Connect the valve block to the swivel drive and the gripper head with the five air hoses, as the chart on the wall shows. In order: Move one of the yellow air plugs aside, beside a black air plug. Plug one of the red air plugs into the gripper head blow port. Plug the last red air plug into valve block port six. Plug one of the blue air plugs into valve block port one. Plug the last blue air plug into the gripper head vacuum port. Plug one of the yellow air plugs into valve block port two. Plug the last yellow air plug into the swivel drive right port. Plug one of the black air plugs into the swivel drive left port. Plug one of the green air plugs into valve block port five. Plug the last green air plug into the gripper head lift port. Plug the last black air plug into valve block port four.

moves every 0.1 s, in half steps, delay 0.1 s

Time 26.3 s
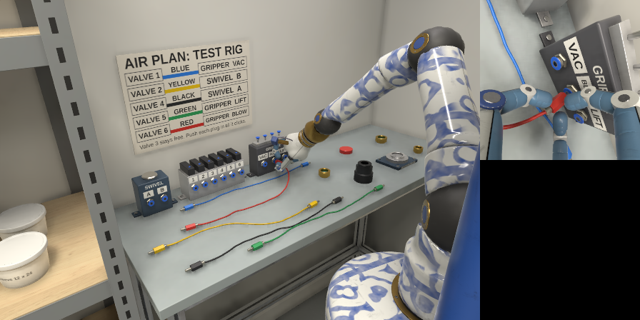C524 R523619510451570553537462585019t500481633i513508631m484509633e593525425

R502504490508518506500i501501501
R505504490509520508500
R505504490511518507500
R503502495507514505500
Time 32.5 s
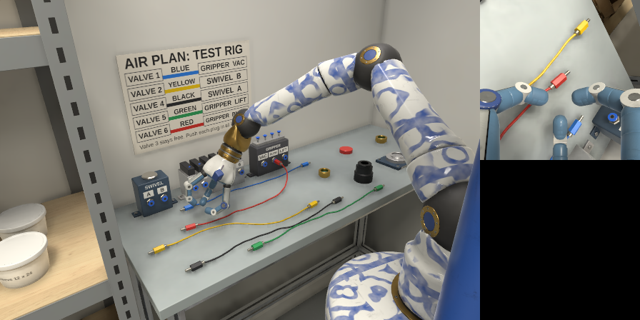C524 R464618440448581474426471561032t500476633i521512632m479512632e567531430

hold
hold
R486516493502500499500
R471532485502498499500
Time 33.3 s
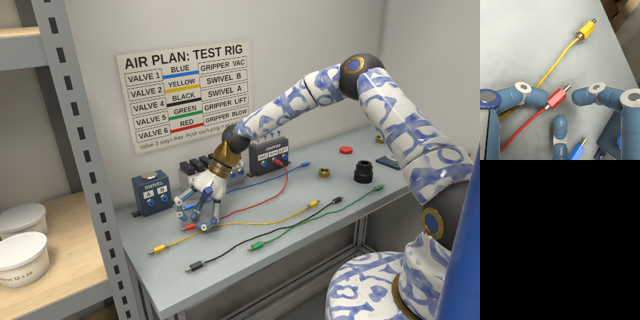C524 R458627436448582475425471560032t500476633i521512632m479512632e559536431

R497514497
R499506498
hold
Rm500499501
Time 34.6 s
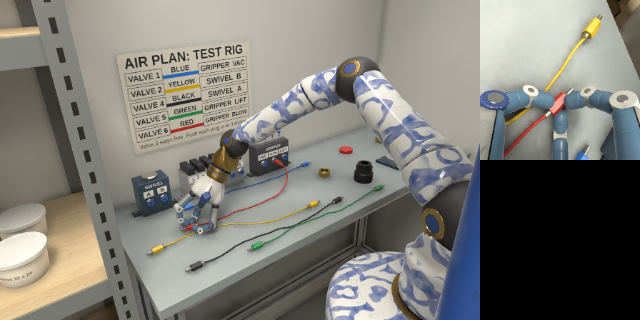C524 R457629436448582475426471560015t500484632i513507633m487508633e558538432

Rt500502498i495497497m505496496
R500500500
R500492500t500503499m505496497
R500484500t500504498
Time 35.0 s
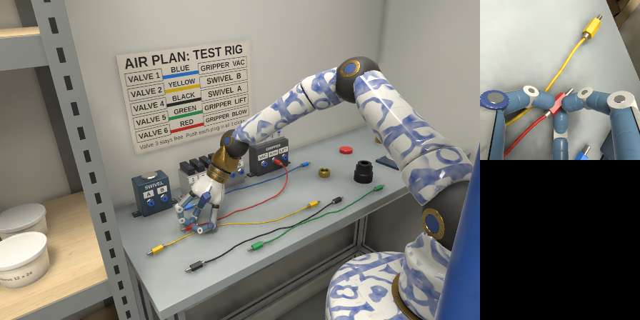C524 R457629436448582475426471560011t500484632i509505630m488508632e558538432

R503474500i497498499m506495496
R505466503t500505497i497498498m507495495
R508462504i496498498m508494494
R510464505t500506497
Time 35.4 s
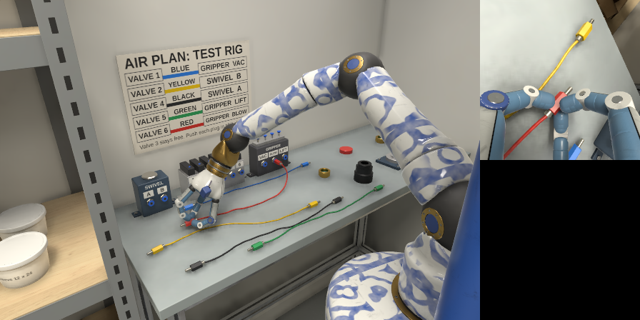C524 R457625436448582475426471560009t500485632i507504630m488508633e559535431

R508478504t500505497i498499499m507495495
R503492500t500504498i500500501m506495496
Rt500503498i501501502m504496496
Rt500502499i502501503m503496497
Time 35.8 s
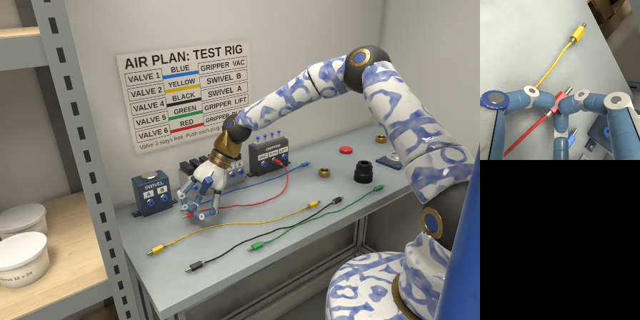C524 R459620437448582475426471560008t500485632i506504629m489508633e561532429

Rt500501499i503502503
Rm502496498
Ri502501501m502497498
Rm501498498
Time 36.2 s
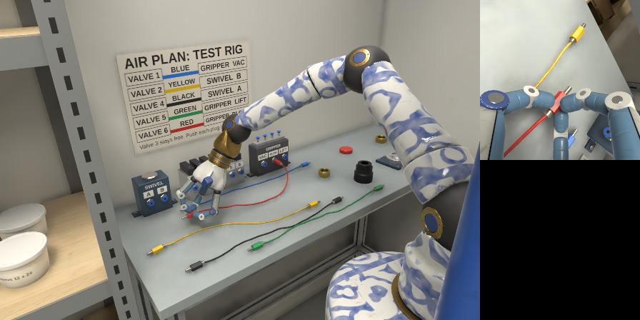C524 R459620437448582475426471560010t500484633i508505631m488508633e561532429

Rm502497498
R511480509500504500500
R524456522500512500500
R542442538500526503500
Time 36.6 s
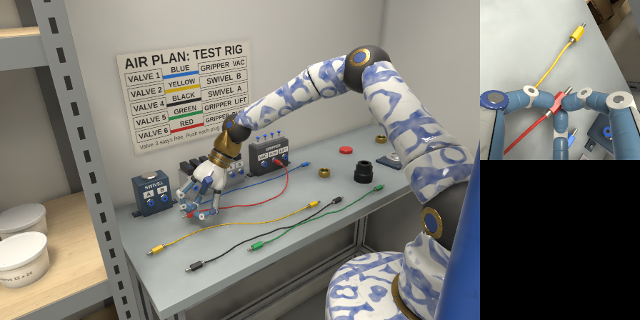C524 R459619438448582475426471561011t500484632i509505631m488508633e562531429

R555444550500540503500i499500499
R561454553498550501500m503497498
R560462552498554501500t500503498i499499499m503497497
R555470550500554503500i498499499m504496497
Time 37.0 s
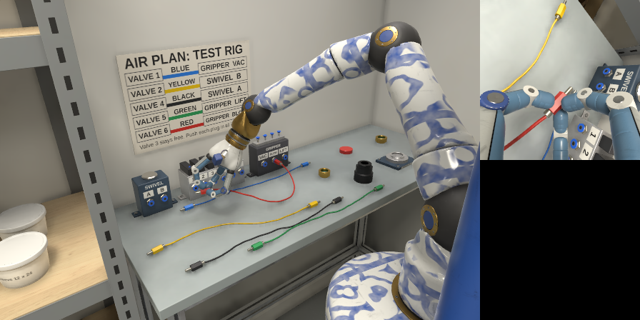C524 R469607448442581490445470578011t500484632i509505631m488508633e572520422

R554474548500552503500t500504497i497498498m505496496
R554476548500552503500t500505497m506495495
R552476545501552504500i497498498m507495495
R552478545503554503500
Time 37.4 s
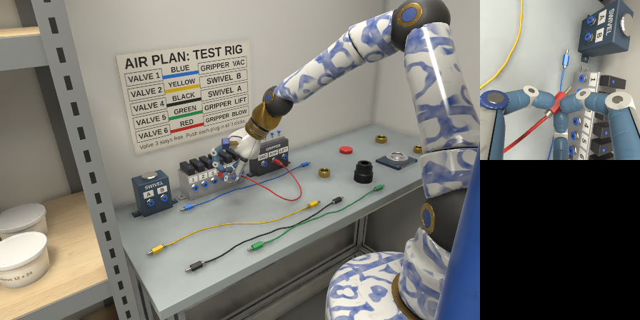C524 R481601459440579513480470593010t500485632i507505630m489508633e576510411

R552478545501554502500i499499500m506494495
R554484551501554502500
R554494557503552500500i500500501m505494495
R545520559503554500500t500504498i501501502m504495496
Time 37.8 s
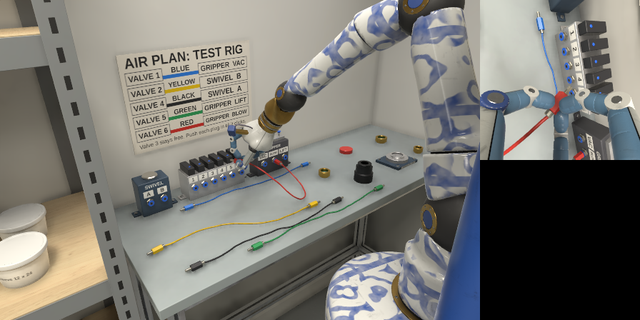C524 R492597470448578535518469594009t500485632i507504629m489508633e573503400

R529548559503554500500
R513572552503544500500t500503498
R495586541504530499500i502501501m503495496
R489580527503516497500t500502498i502501501
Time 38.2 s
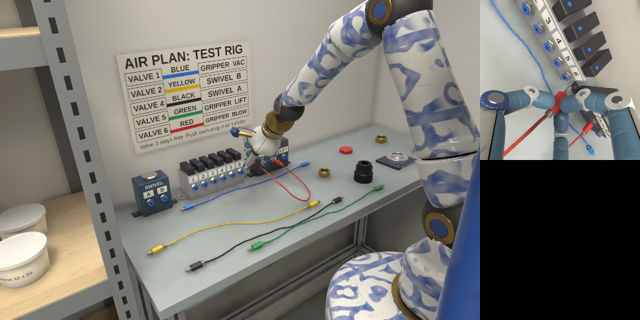C524 R499606482462577552550469581010t500485632i508505630m489508633e558505399

R487562519503506497500m502495497
R492540509502502499500t500503498i500500501m503495496
Rt500505497i497498498m506494495
hold
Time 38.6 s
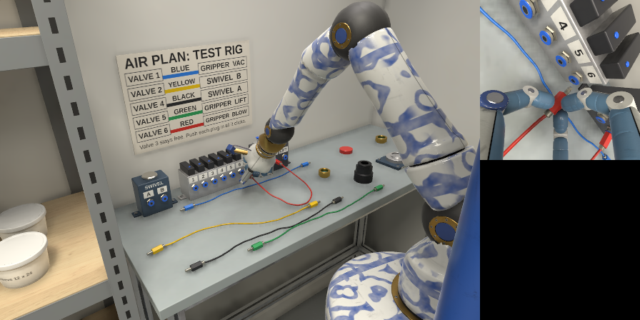C524 R497619487467576556556468577011t500484632i509505631m488508633e548512404

Rm505494495
Ri499499500m505494496
R497502505i500500501
R493502514500498500500
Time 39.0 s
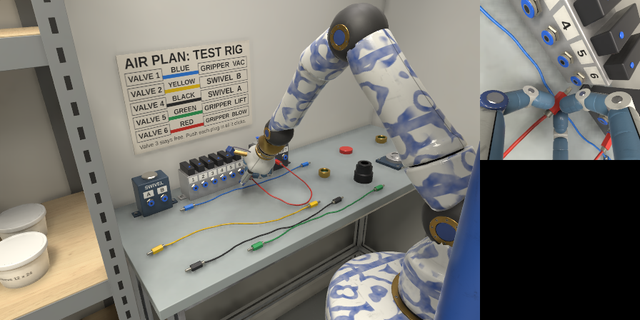C524 R497619487467576556556468577010t500484632i507504630m488508633e547512404

R490502516
R492500515t500504498m504495496
Ri501501501
R498498504
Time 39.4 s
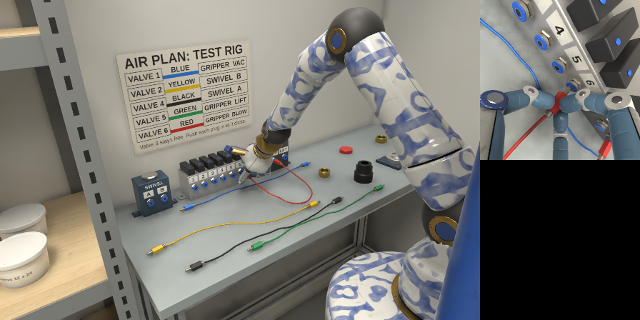C524 R495619490467576556555468577010t500484632i507504630m488508633e547514406

R498500501t500503498i502501502
hold
hold
R498498501501498502500
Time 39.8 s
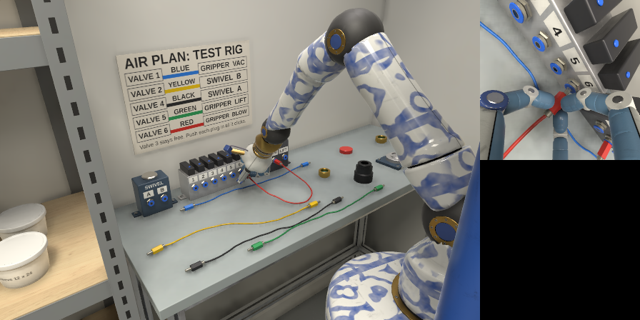C524 R495619490467576556555468577011t500484632i509505631m488507633e546514407

R497498503505498503500t500506496i496498497m507493494
R497498505508500506500t500510493i491495493m512491489
R497498505510500505500t500514490i486492487m517488484
R495498507507500505500t500516489i487493489m519487482
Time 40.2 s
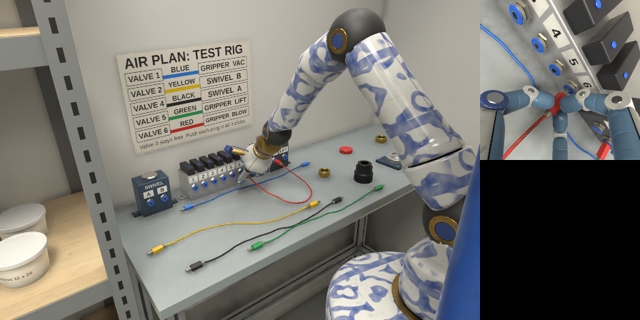C524 R495619491465574558555467576009t500484632i506504629m488507633e547514407

R495498510505500503500t500517487i490494493m521486479
Ri498498502
Rt500514490i506503510m517485482
Rt500512491i511506513m514486485
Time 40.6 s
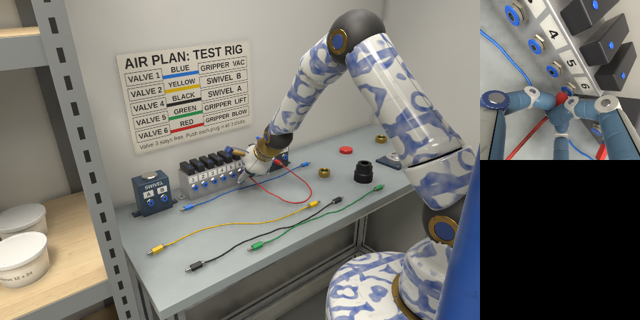C524 R494619491463571560556465575006t500486632i496498619m489509633e548515408

Rt500510492i514508515m512487487
Rt500507494i510506511m509492491
R498500504t500503498i501501503m503497497
R497500503t500499500i498499499m500501500
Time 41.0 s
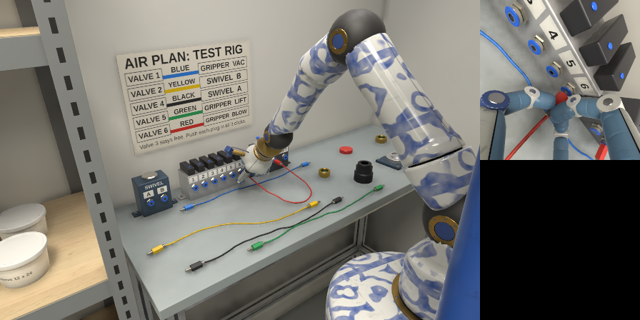C524 R494619491463571560556465575005t500485633i498499622m489508633e548514408

Rt500499500i499499499m499501500
Rt500498500i501500499m499501500
Rt500497500i502501500m498501500
Rt500495500i507504503m496502500
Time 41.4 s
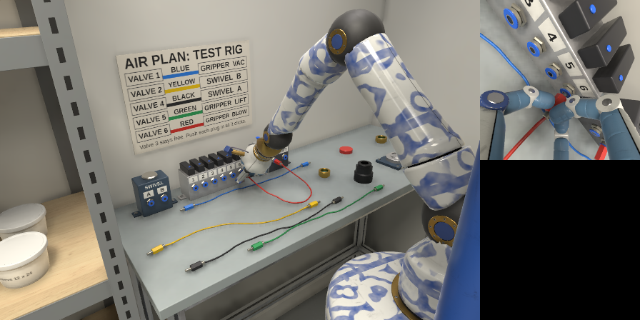C524 R494619492463571560556465575007t500484633i497498621m488509633e547515408

Rt500498500i513507507m496501499
Ri514508509m498499499
Rt500501500i511507508
Ri507504505m500499500
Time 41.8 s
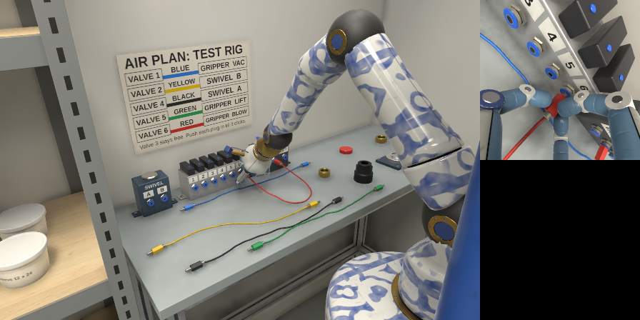C524 R494619492463571560556465575016t500481633i508504627m484510632e547515408

R502500499501498502500i504503503
R503500495505498503500
R506502492508496506500
R507504486511494507500
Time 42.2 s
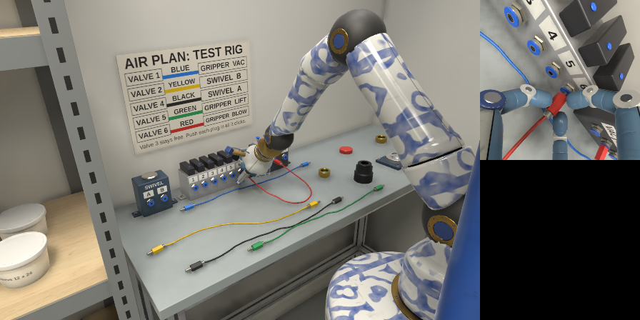C524 R494619491462569561556464575020t500481633i515509632m484509632e548514408

R508504488511496507500e508500504
R504502489511496507500e503500503
R502502493
hold
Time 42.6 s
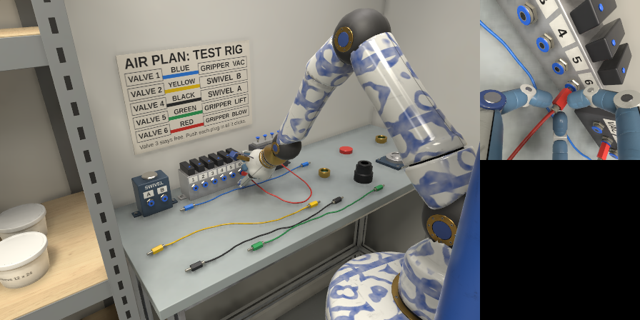C524 R495620489457563565555461574021t500481633i515509632m484509632e551514409

R500500500
hold
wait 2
R502500499t500505500i496498500m504497500
hold
